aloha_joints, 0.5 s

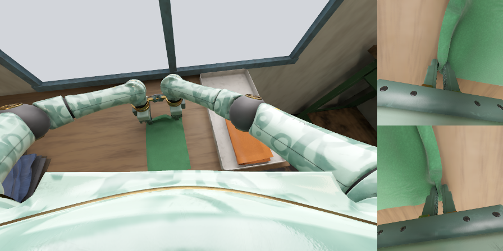R joints 59 -11 -81 42 84 -91 -19, 457 60 794, -6 1 -100, 98 18 -6, 10. L joints 56 35 -84 86 88 -86 -2, 434 190 793, -5 -3 -100, -98 -18 5, 13. Torso joints 390. Base. Head 0 64. Camera 110 0 1405, 44 0 -90, 0 -100 0
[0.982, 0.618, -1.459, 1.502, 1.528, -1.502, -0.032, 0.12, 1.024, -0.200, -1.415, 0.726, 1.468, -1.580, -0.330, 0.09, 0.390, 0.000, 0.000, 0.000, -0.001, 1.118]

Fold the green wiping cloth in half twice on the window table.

[0.975, 0.621, -1.463, 1.509, 1.523, -1.499, -0.027, 0.06, 1.016, -0.190, -1.417, 0.742, 1.469, -1.583, -0.325, 0.05, 0.389, 0.000, 0.000, 0.000, -0.001, 1.118]
